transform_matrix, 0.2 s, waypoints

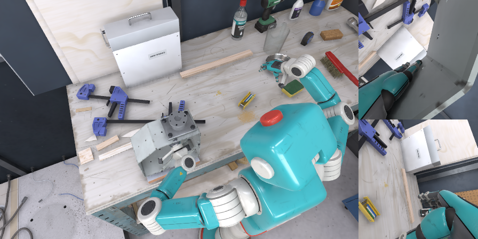R 412 -258 1341, 23 -17 -96, 89 43 14, 63, tips 10 -8 81, 14 69 82, 3 70 83, -8 70 80, -19 69 68. L 364 216 1348, 46 20 86, -89 11 45, 31, tips 45 -59 57, 23 -96 62, 4 -103 65, -15 -98 61, -33 -84 51. Camera -54 274 2014, 52 -16 -84, -37 -93 -6
right matrix: -0.391 0.890 0.233 0.412 0.884 0.434 -0.174 -0.258 -0.256 0.138 -0.957 1.341; gripper: 0.063; thumb: 0.010 -0.008 0.081; index: 0.014 0.069 0.082; middle: 0.003 0.070 0.083; ring: -0.008 0.070 0.080; little: -0.019 0.069 0.068
left matrix: 0.003 -0.886 0.463 0.364 0.973 0.109 0.204 0.216 -0.231 0.450 0.863 1.348; gripper: 0.031; thumb: 0.045 -0.059 0.057; index: 0.023 -0.096 0.062; middle: 0.004 -0.103 0.065; ring: -0.015 -0.098 0.061; little: -0.033 -0.084 0.051

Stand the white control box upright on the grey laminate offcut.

right matrix: -0.391 0.890 0.234 0.412 0.884 0.434 -0.173 -0.258 -0.256 0.139 -0.957 1.341
left matrix: 0.000 -0.882 0.470 0.365 0.968 0.118 0.222 0.217 -0.252 0.455 0.854 1.352; gripper: 0.034; thumb: 0.046 -0.056 0.059; index: 0.023 -0.096 0.061; middle: 0.004 -0.104 0.064; ring: -0.015 -0.098 0.062; little: -0.036 -0.079 0.055
